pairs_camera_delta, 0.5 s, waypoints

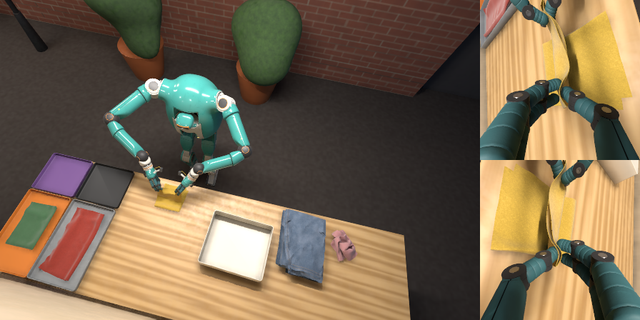R -516 181 1684, 33 87 37, 3 38 -92, 0, tips 0 -8 147, 12 4 146, -12 7 148. L -393 205 1683, -63 65 43, 31 -30 90, 0, tips 0 9 147, 12 -5 148, -12 -8 148. Base. Camera 2483, 5 -48 -87

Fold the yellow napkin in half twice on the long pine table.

R: position x=+4 y=-3 z=+42 rotation rx=+0.9 ry=+0.2 rz=+0.0 thumb thumb_x=+0 thumb_y=+29 thumb_z=-18 index index_x=+0 index_y=-19 index_z=-10 middle middle_x=+0 middle_y=-26 middle_z=-14 | L: position x=+2 y=-4 z=+41 rotation rx=+1.0 ry=+0.2 rz=-0.1 grip=+1 thumb thumb_x=+0 thumb_y=-16 thumb_z=-8 index index_x=+0 index_y=+13 index_z=-6 middle middle_x=+0 middle_y=+13 middle_z=-6 | base forward=+0 left=+0 turn_left=+0.0
